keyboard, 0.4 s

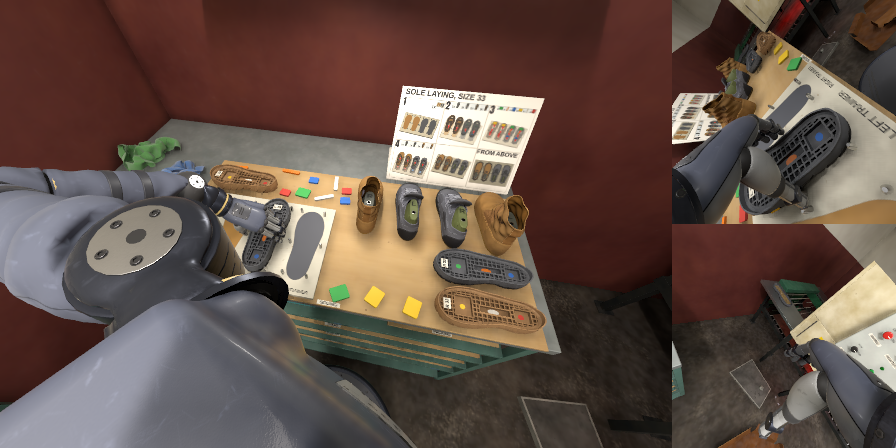R 561 277 -105, 0 100 0, 94 0 34, 96, tips 15 -12 123, 21 106 124, 4 106 125, -13 107 122, -28 104 102. L -210 583 393, 6 98 21, -98 1 21, 94, tips 15 7 124, 20 -101 125, 4 -101 126, -13 -103 122, -27 -98 105. Base. Head 45 53. Camera 641, 0 80 60, 100 0 0

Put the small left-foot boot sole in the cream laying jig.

L> r21 w1
